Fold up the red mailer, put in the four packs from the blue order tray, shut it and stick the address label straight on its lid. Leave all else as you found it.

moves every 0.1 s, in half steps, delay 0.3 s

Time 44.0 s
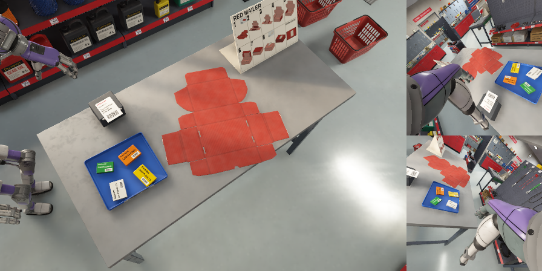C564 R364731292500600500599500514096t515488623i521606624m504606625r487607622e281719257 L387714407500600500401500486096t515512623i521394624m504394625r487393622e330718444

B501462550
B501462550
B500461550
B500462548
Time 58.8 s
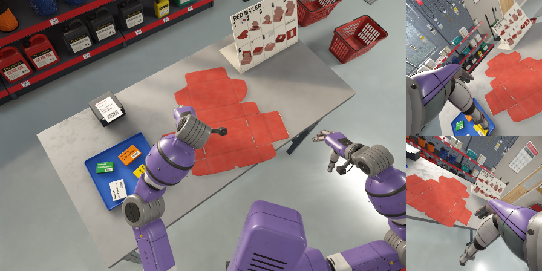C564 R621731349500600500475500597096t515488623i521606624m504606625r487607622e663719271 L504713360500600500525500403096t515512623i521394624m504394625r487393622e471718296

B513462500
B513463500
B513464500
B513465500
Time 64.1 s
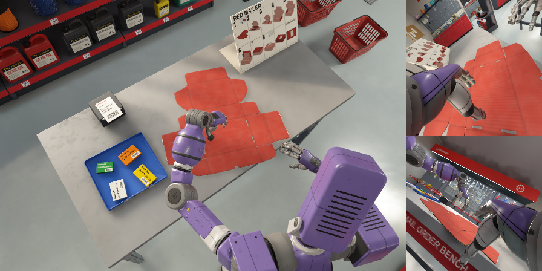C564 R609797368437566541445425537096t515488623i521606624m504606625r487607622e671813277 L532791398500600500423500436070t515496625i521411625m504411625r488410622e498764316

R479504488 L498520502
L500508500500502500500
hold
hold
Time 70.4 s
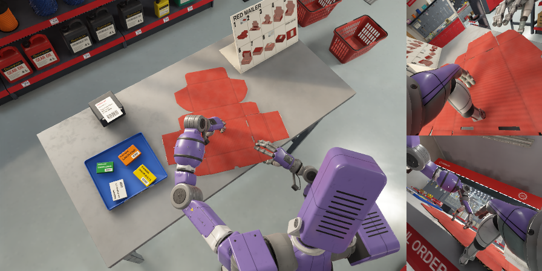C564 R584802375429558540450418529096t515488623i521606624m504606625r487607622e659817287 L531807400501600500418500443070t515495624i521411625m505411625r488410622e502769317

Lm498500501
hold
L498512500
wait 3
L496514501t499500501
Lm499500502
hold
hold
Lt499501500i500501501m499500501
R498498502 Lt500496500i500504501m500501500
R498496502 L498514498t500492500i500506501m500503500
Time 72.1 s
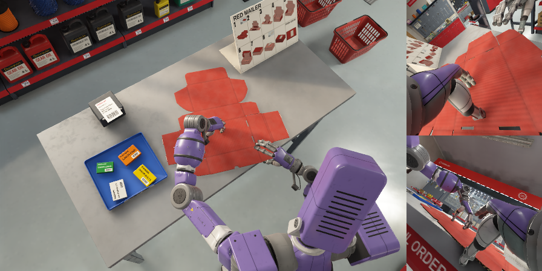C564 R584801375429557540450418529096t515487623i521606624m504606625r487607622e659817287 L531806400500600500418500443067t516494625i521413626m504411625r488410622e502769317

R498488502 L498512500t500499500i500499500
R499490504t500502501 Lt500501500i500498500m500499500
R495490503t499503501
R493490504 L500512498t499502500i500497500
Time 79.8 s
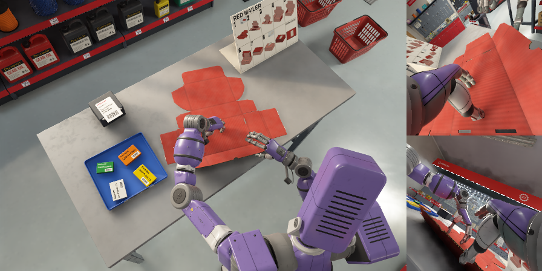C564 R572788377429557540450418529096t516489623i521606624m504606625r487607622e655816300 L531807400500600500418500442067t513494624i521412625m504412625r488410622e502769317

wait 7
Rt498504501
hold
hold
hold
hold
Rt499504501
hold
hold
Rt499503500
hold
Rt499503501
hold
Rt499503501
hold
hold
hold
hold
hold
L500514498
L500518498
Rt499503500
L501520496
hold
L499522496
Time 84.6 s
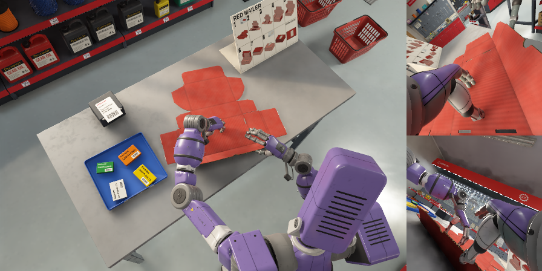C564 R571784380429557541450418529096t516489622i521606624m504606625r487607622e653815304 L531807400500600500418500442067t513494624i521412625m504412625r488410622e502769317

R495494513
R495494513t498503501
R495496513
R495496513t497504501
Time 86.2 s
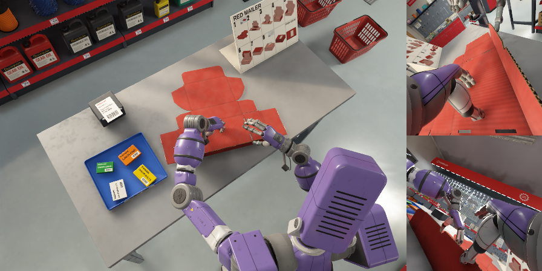C564 R568780389429558540450418529096t515490622i521606624m504606625r487607622e652812315 L531807400500600500418500442067t513494624i521412625m504412625r488410622e502769317

R495502513
R495504513
R495506515
R495506515
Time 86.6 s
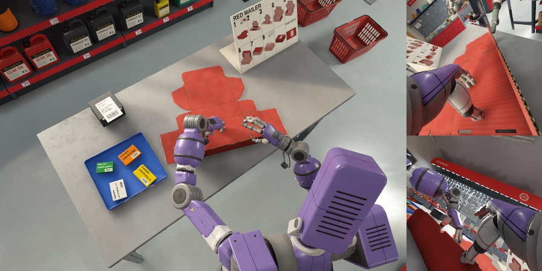C564 R567780391429558540450418529096t515489622i521606624m504606625r487607622e652811317 L531807400500600500418500442068t513494624i521412625m504412625r488410622e502769317

R495504515t498503500
R495504515
R495506515t498503500
R495506513
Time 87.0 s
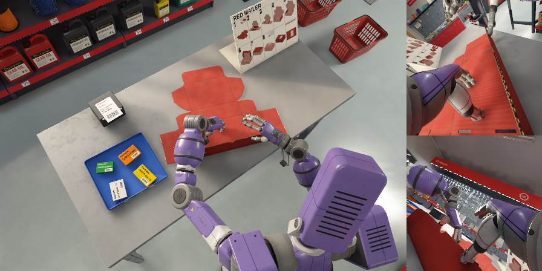C564 R567780394429558540450418529096t515490623i521606624m504606625r487607622e651810319 L531807400500600500418500442068t513494624i521412625m504412625r488410622e502769317

R495506513
R495506513
R496506513
R496506511
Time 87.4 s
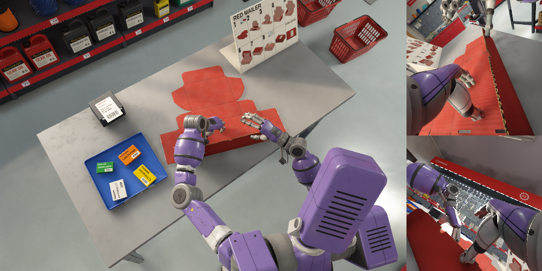C564 R566780396429558540450418529096t516490622i521606624m504606625r487607622e651810320 L531807400500600500418500442068t513494624i521412625m504412625r488410622e502769317

hold
hold
hold
Rt496503500
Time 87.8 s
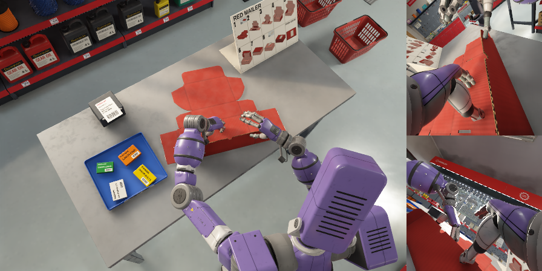C564 R566781398429558540450418529096t516490622i521606624m504606625r487607622e650809322 L531807400500600500418500442068t513494624i521412625m504412625r488410622e502769317

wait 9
Rt496502500
hold
hold
hold
hold
hold
hold
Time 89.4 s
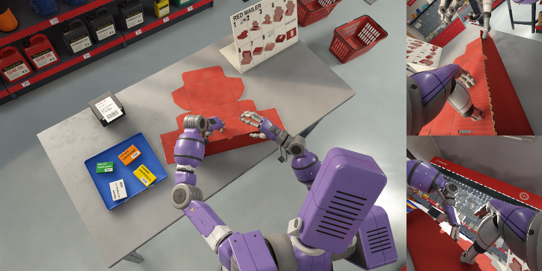C564 R566781398429558540450418529096t515490622i521606624m504606625r487607622e650809322 L531807400500600500418500442068t513494624i521412625m504412625r488410622e502769317

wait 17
R502504498
R505504493
R509504486
R513506481
R512504479
R512504479t499500500
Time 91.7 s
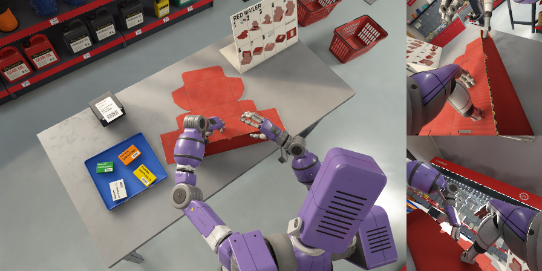C564 R566781397429557541450418529096t515492622i521606624m504606625r487607622e651809321 L531807400500600500418500442068t513494624i521412625m504412625r488410622e502769317

R512502479
R510500480t500500501
R509500482t501499501
R506502489t502497501
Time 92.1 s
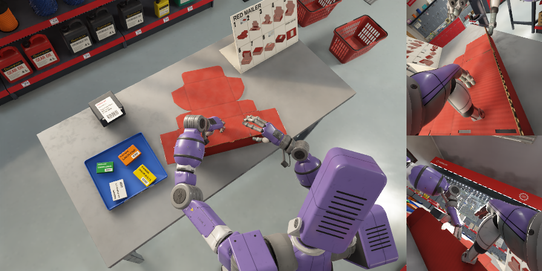C564 R569781392429558541450418529096t513492622i521606624m504606625r487607622e654811317 L531807400500600500418500442068t513494624i521412625m504412625r488410622e502769317

R503502495t502496500
hold
hold
hold
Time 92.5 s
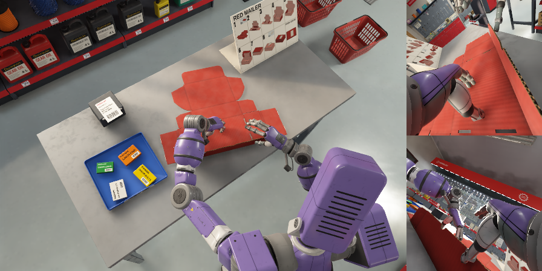C564 R571781388429557541450418529096t514490623i521606624m504606625r487607622e656812314 L531807400500600500418500442068t513494624i521412625m504412625r488410622e502769317

hold
hold
R497502505
hold
R498502502
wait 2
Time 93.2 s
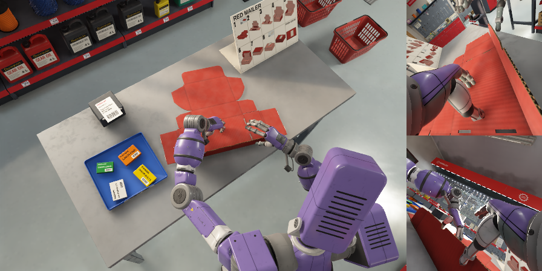C564 R571781388429557541450418529096t515488623i521606624m504606625r487607622e656812314 L531807400500600500418500442068t513494624i521412625m504412625r488410622e502769317

R495498505
R491496508
R486494513
R481494516
R482496522
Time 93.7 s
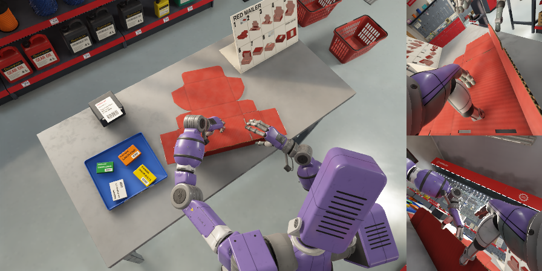C564 R571781389429557541450418529096t515488623i521606624m504606625r487607622e656812314 L531807400500600500418500442068t513494624i521412625m504412625r488410622e502769317

R487498525
R491502526e484496513
R491506526t499502501
R491510526t499503501
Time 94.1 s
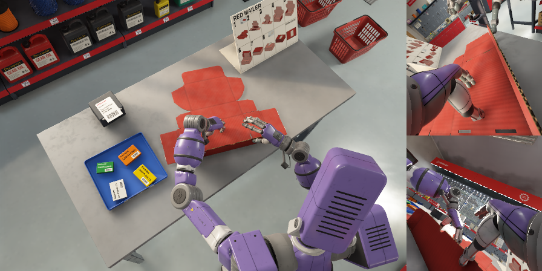C564 R568780392429558540450418529096t516486623i521606624m504606625r487607622e653811318 L531807400500600500418500442068t514494624i521412625m504412625r488410622e502769317

R493510526
R492510522t499503501
R493510516
R496506509t498503501
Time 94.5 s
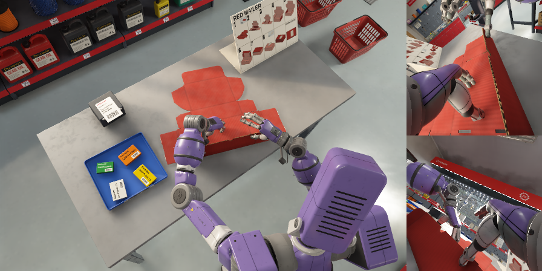C564 R566780396429558540450418529096t516486623i521606624m504606625r487607622e651809321 L531807400500600500418500442068t513494624i521412625m504412625r488410622e502769317

hold
hold
R500502498t498503501
R502502491
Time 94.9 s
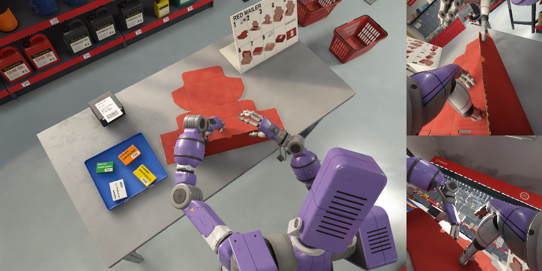C564 R565782400429558540450418529096t516487623i521606624m504606625r487607622e650809323 L531807400500600500418500442068t513494624i521412625m504412625r488410622e502769317

R507500484t498503501
R510500480
R511500475
R513498475t498500500
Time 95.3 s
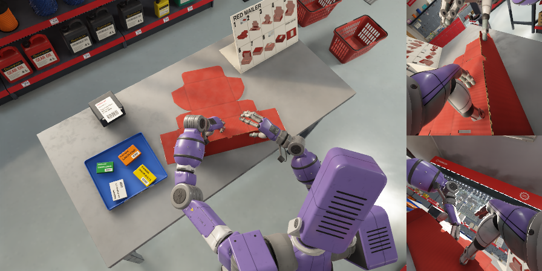C564 R566782398429558540450418529096t515489623i521606624m504606625r487607622e650809322 L531807400500600500418500442068t513494624i521412625m504412625r488410622e502769317

R513498475t499499500
R514498477t499498499
R511500482t500498499
R508500488t501499500
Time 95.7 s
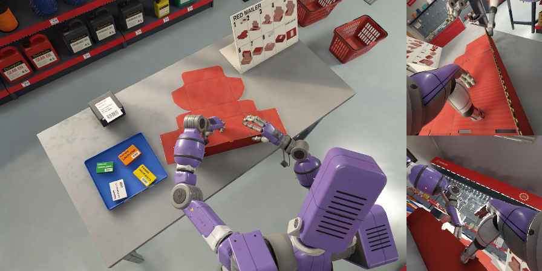C564 R569781393429558541450418529096t514490624i521606624m504606625r487607622e653811318 L531807400500600500418500442068t514494624i521412625m504412625r488410622e502769317

R503500495
R500500500
hold
hold
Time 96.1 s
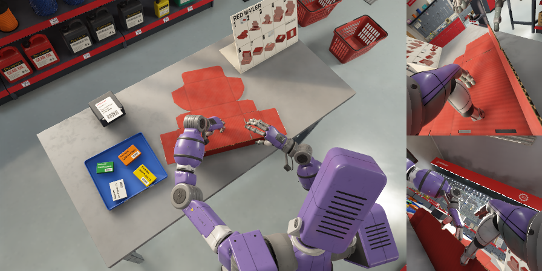C564 R571781389429557541450418529096t514488623i521606624m504606625r487607622e656812314 L531807400500600500418500442068t514494624i521412625m504412625r488410622e502769317

R498496502e507494503 L500516498
R498482502e525472511 L500500498e514500499
R500462502502500500500e540446516 L500478500e522488500
R500446500e543432520 L502452500500500502500t501501500e524470499
R500440498e536428519 L502438500502500502500t500501500m500499500e520458500
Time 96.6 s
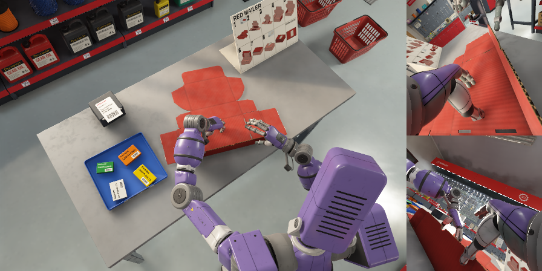C564 R571780389429557541450418529096t515488623i521606624m504606625r487607622e656811315 L531807400500600500418500442068t514494624i521411625m504411625r488410622e502769317

R500448498500500500500e529432513 L500446500e520456500
R500456500e526434507 L500456500e522454500
R500462500e525432503 L500462500e524452499
R500466500e529428502 L502468500498500500500e528450498
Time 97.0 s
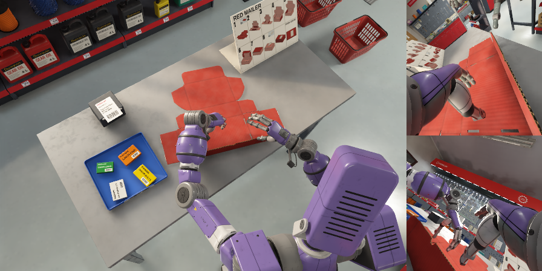C564 R571768389429557541450418528096t515488623i521606624m504606625r487607622e664798319 L531796400499600501418500442069t515495624i521411625m504411625r488410622e507764317

R500484500498500500500e531430500 L502486498e530456498
R500502500e525454501 L502504498498500500500
R502510500498500498500 L500512498498500500500
R500508500498500498500
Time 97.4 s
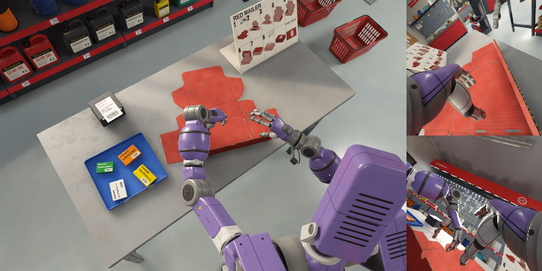C564 R571760389429557541450418528096t515488623i521606624m504606625r487607622e669784321 L531788400500600500418500442069t515495624i521411625m504411625r488410622e512753317

hold
hold
R507498503497504496500 L502492498500492500500t500504500i500496500m500497500r500497500
R516500509492508491500 L501486496500486500500t500509500i500491500m500491500r500491500
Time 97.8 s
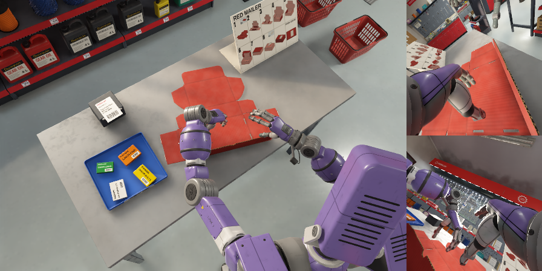C564 R571761389429558541450418529096t515488623i521606624m504606625r487607622e672778321 L531790400500600499418499442069t515495624i521411625m504411625r488410622e514751317

R526500517489514486500 L502482489500478500500t500513499i500487500m500487500r500487500
R533500524486520482500 L503476485502470500500t500513498m500487500r500487500
R534502528484522481500 L503476483502466500500i500494499
R535504532482522481500 L503478483502466498500i500497499
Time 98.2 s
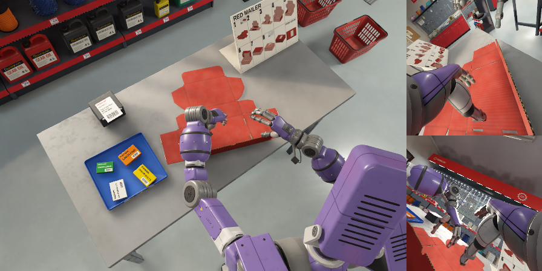C564 R573761390433562541448422534096t515488623i521606624m504606625r487607622e671779320 L531788399499600499422499437083t515502625i521404626m504404625r488404622e513752316

R534504536484522481500 L505484483500468498500e493526475
R530508537484522481500 L504488481500468500500
R528508537484522481500 L506494480500468500500
R526508538484522481500 L504498481498468500500
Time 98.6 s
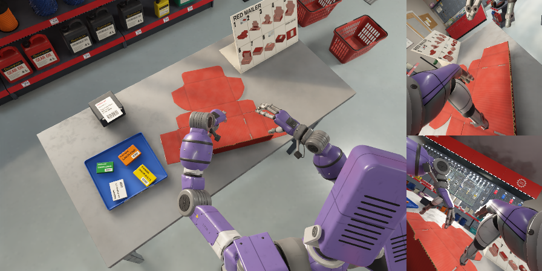C564 R581763397449575542445434551096t515488623i521606624m504606625r487607622e668780321 L532783396500600500440500420096t515512623i521395625m504394625r487393622e509757309

R526512540484522481500 L506500480498468500500
R525516544486522480500 L506502480498468500500
R524524548486522480500 L508504478496468501500
R524530550486520482500 L506504478496468501500
